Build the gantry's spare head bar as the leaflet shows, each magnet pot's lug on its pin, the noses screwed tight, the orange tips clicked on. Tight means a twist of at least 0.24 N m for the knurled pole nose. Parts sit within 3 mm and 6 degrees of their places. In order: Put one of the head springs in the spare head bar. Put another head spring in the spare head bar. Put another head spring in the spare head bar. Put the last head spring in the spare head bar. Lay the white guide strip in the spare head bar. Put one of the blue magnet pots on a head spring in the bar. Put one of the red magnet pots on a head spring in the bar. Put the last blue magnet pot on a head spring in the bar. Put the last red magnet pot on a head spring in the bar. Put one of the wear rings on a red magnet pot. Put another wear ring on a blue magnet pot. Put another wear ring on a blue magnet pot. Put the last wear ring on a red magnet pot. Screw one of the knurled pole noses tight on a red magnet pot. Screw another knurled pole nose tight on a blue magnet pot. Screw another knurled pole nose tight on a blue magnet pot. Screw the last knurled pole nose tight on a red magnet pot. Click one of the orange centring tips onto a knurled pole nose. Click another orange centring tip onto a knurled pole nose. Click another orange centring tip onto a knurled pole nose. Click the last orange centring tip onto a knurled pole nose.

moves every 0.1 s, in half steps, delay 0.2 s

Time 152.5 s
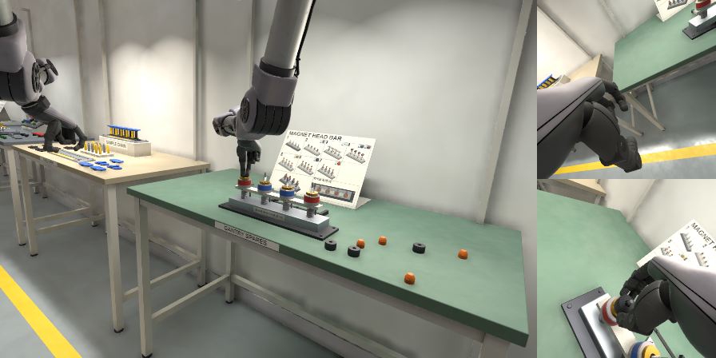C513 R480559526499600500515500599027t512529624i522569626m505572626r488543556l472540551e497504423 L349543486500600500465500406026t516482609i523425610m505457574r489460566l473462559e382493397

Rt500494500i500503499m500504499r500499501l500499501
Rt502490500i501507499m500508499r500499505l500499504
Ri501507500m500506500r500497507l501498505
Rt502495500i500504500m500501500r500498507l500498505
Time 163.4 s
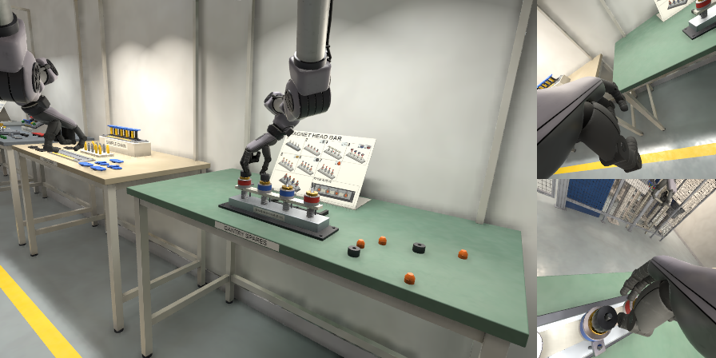C513 R493557516500600500401500487030t510526624i523571626m505571625r489541564l473538558e522494444 L349543486500600501465501406026t516482609i523425610m505457574r489460566l473462559e382493397

R512504465t504494501
R499504464t507500500
R488504469t507504500
R479502477t506508500
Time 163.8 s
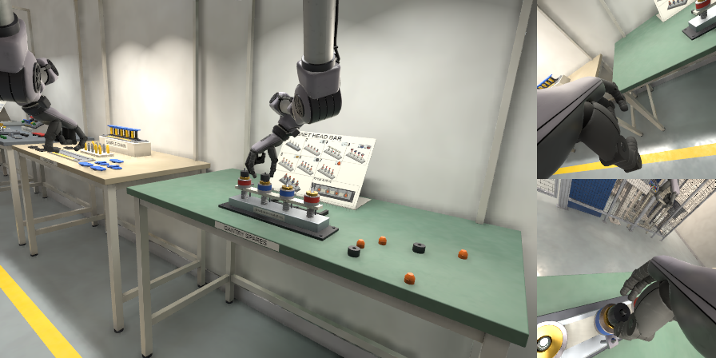C513 R496557510501600500401501487044t511512625i523571626m505571625r489541564l473538558e527497438 L349543486500600500465501406026t516482609i523425610m505457574r489460566l473462559e382493397

R474500493t503509500
R472500504t502510499
R477500519t500508499
R482498529t497508499
